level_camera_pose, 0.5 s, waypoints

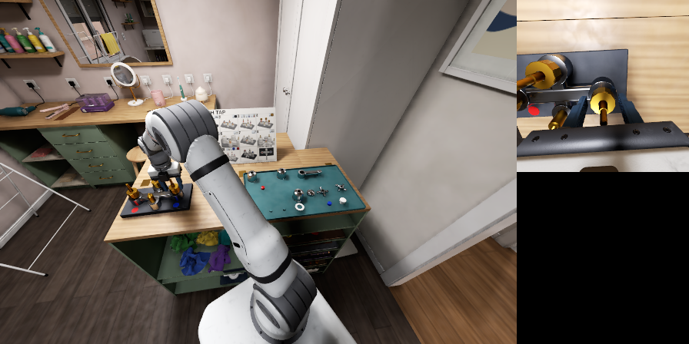R -370 570 520, 1 100 -1, 98 -1 19, 52. Base. Head -31 43. Camera 657, 0 68 74, 100 0 0
R407642380501600499598499519052 B500500500 E500500

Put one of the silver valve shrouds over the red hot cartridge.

R420625385501600499598499518062 E501500
